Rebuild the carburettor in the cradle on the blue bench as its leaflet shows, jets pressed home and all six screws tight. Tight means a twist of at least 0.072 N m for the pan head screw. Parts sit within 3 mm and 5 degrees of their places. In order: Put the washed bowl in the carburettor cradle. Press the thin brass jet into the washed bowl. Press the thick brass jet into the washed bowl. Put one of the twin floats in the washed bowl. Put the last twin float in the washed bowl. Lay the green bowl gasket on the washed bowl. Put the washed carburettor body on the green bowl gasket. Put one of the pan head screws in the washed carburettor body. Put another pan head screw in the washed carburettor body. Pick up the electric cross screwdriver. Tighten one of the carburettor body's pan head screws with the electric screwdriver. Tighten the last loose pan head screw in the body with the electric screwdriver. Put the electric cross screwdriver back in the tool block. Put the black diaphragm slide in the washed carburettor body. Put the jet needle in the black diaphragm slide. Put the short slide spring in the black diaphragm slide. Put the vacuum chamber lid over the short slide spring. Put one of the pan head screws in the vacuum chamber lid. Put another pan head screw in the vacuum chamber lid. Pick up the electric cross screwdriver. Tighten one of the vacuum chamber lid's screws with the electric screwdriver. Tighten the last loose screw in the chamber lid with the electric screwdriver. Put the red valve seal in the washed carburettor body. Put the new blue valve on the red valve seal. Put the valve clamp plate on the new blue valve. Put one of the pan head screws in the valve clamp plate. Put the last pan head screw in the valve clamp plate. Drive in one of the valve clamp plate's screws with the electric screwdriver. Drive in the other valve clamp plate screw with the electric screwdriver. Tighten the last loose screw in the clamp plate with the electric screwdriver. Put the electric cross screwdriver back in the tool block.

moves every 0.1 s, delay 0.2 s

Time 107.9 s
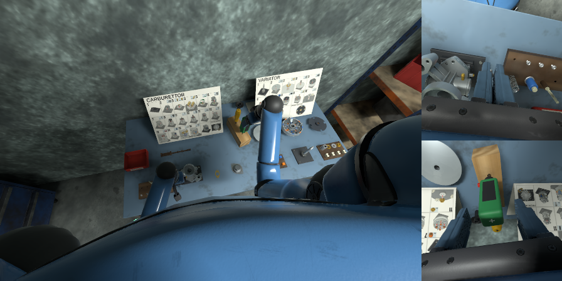C563 R550676367487595529409500459070e553650276 L460709296499600500402499479008e442650217

L526498510
L514514504
L505522501500500500500
L500523500
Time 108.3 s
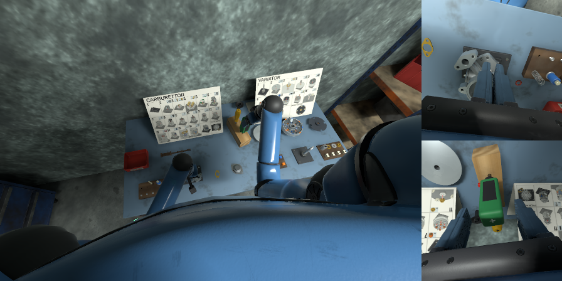C563 R550676367487595529409500459070e552650275 L474707301499600498402498478008e442651229

L499522500
L500519500
L500511500
hold
